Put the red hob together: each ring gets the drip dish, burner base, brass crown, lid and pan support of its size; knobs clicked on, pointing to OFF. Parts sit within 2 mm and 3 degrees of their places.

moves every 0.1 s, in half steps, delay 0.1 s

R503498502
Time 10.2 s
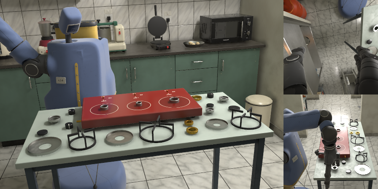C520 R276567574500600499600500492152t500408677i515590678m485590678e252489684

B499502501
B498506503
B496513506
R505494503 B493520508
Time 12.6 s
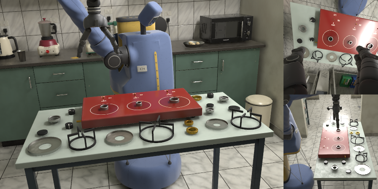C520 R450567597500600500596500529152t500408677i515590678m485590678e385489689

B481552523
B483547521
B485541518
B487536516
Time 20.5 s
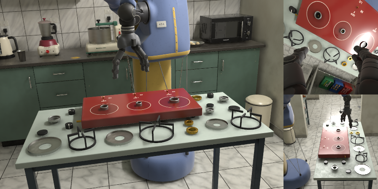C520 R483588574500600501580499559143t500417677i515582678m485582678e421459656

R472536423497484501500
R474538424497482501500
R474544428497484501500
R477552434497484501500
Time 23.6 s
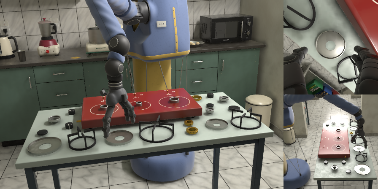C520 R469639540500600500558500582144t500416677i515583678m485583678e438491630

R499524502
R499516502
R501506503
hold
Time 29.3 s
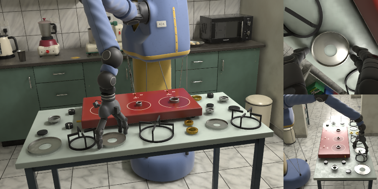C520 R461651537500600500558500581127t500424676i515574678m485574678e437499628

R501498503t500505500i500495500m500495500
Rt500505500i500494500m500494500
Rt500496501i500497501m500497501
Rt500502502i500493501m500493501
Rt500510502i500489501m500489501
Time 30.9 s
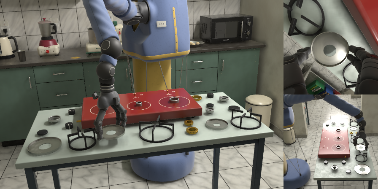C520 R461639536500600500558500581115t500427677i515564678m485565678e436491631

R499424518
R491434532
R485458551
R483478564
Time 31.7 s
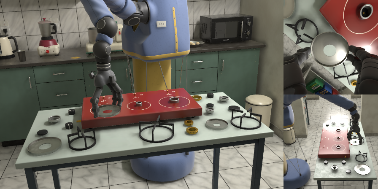C520 R456622554500600499558500581115t500427677i515564678m485565678e421475644

R481496579
R482496577e447504532
R479494578
R479494578502500501500
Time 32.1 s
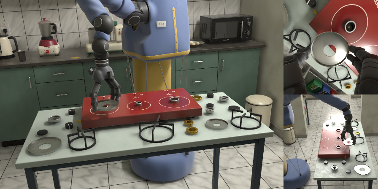C520 R453622570500600499558501581115t500427677i515564678m485565678e409473654

R479494578
R481500574
R483510566
R487520552
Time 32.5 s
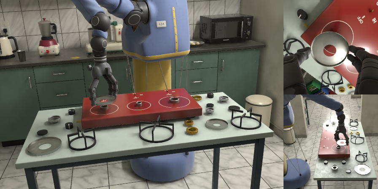C520 R448621586500600499558501581115t500427677i515564678m485565678e397473664

R493528533
R499526518
R501520507
R500510504
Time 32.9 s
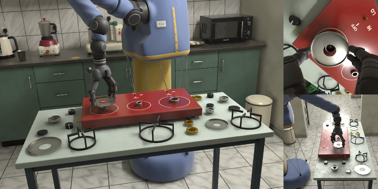C520 R447627594500600499558501581115t500427677i515564678m485565678e393476666

hold
hold
hold
hold
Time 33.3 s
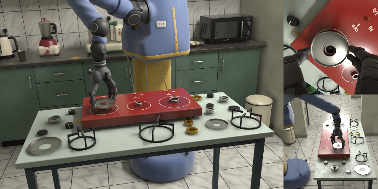C520 R446629594500600500558500581115t500427677i515564678m485565678e393477665

R502500501
R503502502
R503504504
R503506504
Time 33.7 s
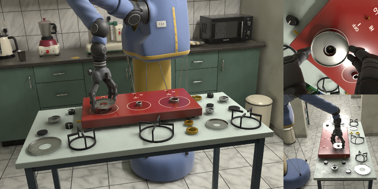C520 R447630594500600500558500581115t500427677i515564678m485565678e393477665

R503506502
R503504502
hold
hold
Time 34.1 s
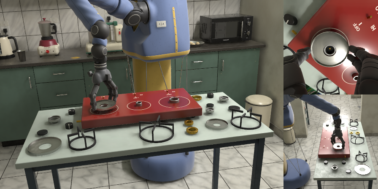C520 R447632594500600500558500581115t500427677i515564678m485565678e394478664

hold
R501498503
R502500501
R502504501
R501504503
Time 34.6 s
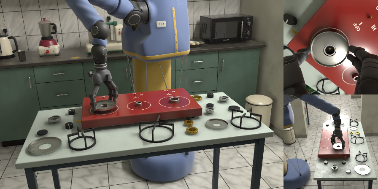C520 R447632594500600500558500581115t500427677i515564678m485565678e394478663

R501504503
R501504503
R501504503
R501504503
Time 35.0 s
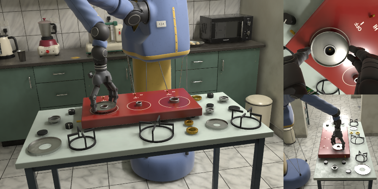C520 R447634594500600500558500581115t500427677i515564678m485565678e394479663

R503506504
R503506504
R500504504
R501496503
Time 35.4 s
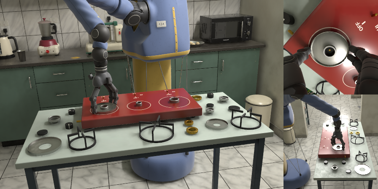C520 R447636594500600500558500581115t500427677i515564678m485565678e394480662

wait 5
Rt500516501i500488501m500487501
Rt500508501i500494501m500494501
Rt500499500i500501500m500501500
Rt500498500i500502500m500502500
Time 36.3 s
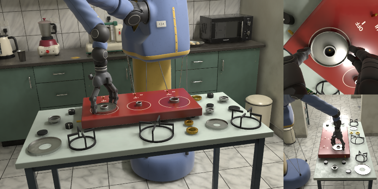C520 R447636594500600500558500581116t500427677i515565678m485565678e394480662

Rt500497500i500503500m500503500
Rt500497500i500504500m500504500
Rt500494500i500510500m500509500
Rt500489500i500516500m500515500
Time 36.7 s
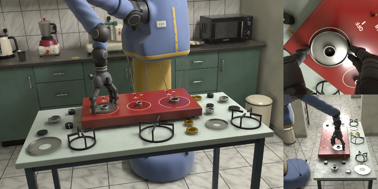C520 R447636594500600500558500581124t500422677i515568678m485569678e394480662

Rt500493500
hold
Rt500501500
Rt500501500
hold
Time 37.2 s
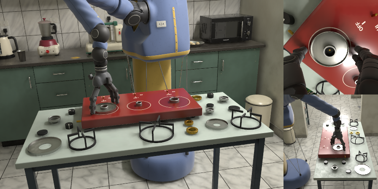C520 R447636594500600500558500581146t500415677i515584678m485583678e394480662

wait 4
R501490503e499500497
R501478503e499488497
R501466503e499476497
R501456503e499468497
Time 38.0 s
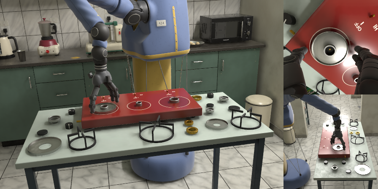C520 R447633594500600500558500581146t500415677i515584678m485583678e394478662

R501446503e498460499
R501444503e500456500
R501450503e501460498
R501458503e500468496
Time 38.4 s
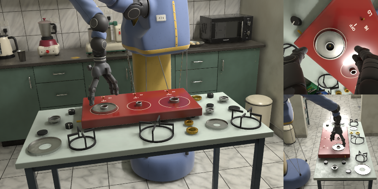C520 R447622594500600500558501581146t500415677i515584678m485583678e394469663

R501458503e500466496
R501460503e501466494
R503456504e500464496
R503454504e500464496
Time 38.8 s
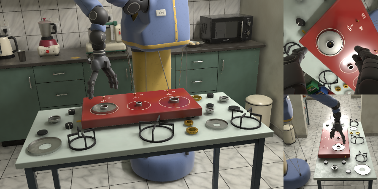C520 R447614594500600500558500581146t500415677i515584678m485583678e394461663

R501452503e500462496
R501452503e500460496
R501450503e500460496
R501450503e500460496
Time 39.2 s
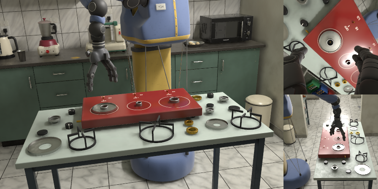C520 R447605594500600500558500581146t500415677i515584678m485583678e394451663

R501450503e500460496
R501450503e502460497
R503454504e502462497
R503462504e501468494
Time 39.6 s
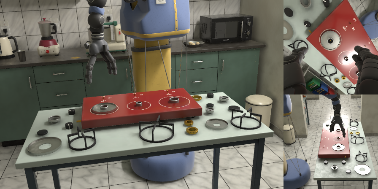C520 R447596594500600500558500581146t500415677i515584678m485583678e394441663

R501474503e501476489
R501484503e500488491
hold
hold
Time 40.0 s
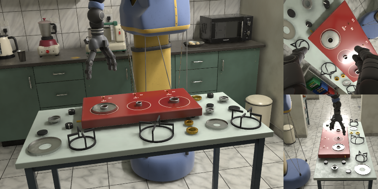C520 R447591594500600500558500581146t500415677i515584678m485583678e394435662

R501496503
hold
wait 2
R501494503
R497494501
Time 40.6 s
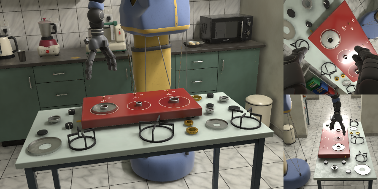C520 R447591594500600500558500581146t500415677i515584678m485583678e394435662

R493494501
R491494500498502499500
R491492500
R489490496498502499500
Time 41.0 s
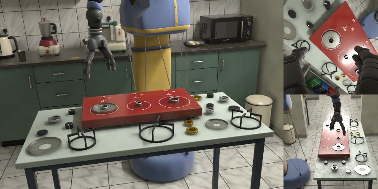C520 R445590593500600499559501581146t500415677i515584678m485583678e393435663

R487490495497502501500
R484490496497504501500
R481490494
R476490493498504499500
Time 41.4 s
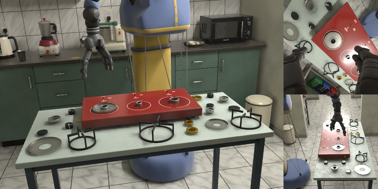C520 R442589592500600498560502580146t500415677i515584678m485583678e391436665

R476488493
R474488493497504498500
R474488490497504498500
R470488492498504499500
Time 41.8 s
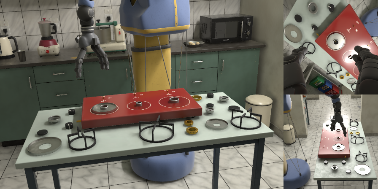C520 R436587589502600496562502578146t500415677i515584678m485583678e387436668

R468488491498504499500
R466488490497506498500
R465490492497506498500
R464488491497504498500
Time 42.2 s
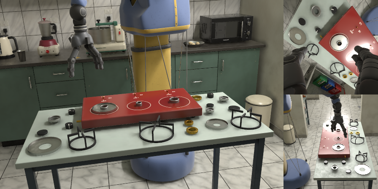C520 R429586587503600495565502576146t500415677i515584678m485583678e383438672

R461490492497504498500
R460490494497506498500
R460490494497506498500
R460492494497506498500
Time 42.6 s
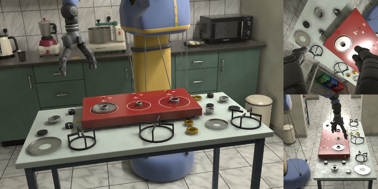C520 R421584585505600492568503573146t500415677i515584678m485583678e378440677

R457494494497506498500
R457494494497506496500
R457496494497506496500
R458498497497506496500e477530517
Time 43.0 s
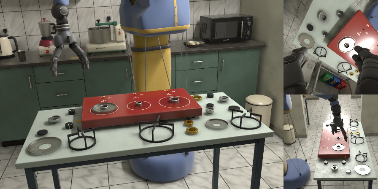C520 R413584583507599490571502571146t500415677i515584678m485583678e373443682

R458500497497506496500e475534520
R460502498497506496500e476536519
R460504498497506496500e477536517
R462504499497506496500e476536514
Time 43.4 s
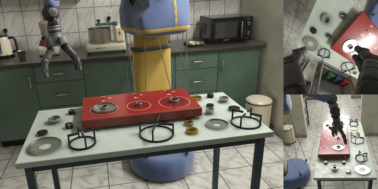C520 R402585582510599488574501567146t500415677i515584678m485583678e368448687

R463508500498504495500e476540514
R463510500497504494500e479542513
R465516501497504494500e481546514
R469514499498504495500e482546511
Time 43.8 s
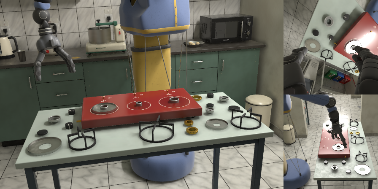C520 R394587581514598486576498565146t500415677i515584678m485583678e363455692

R470516499498504495500e482550508
R475518500498504495500e482552508
R478522499497504494500e483556506
R481524501498504492500e485556506
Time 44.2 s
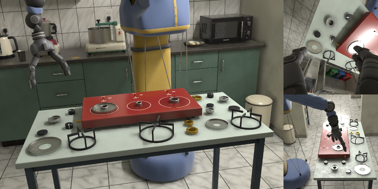C520 R389591580518597485578496563146t500415677i515584678m485583678e359462695

R482524499499502493500e489556503
R486528497498502495500e491560500
R490528494498502495500e492562498
R496528495498500492500e493562496
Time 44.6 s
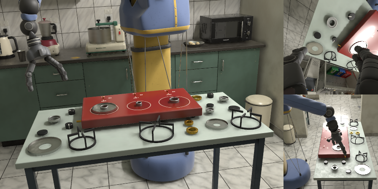C520 R384598579523596483579492561146t500415677i515584678m485583678e357471697

R497528496498500492500e497562494
R502528492498500492500e498560492
R507532492498500495500e502564488
R509530489498498495500
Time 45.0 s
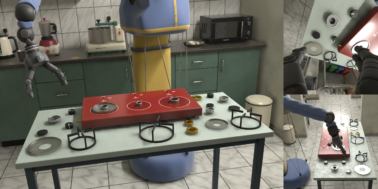C520 R384605577529594482578487561146t500415677i515584678m485583678e356481697

R511530488499498493500
R515526485498498492500
R519528486497496494500
R523526483498496495500
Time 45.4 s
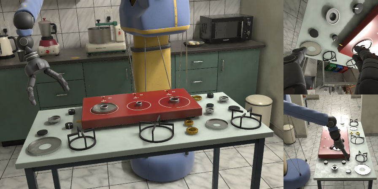C520 R387612573535592482576484563146t500415677i515584678m485583678e356491694

R527526481498496495500e517556473
R528524479497496494500
R534522473497494494500
R543526469497494494500e528554458
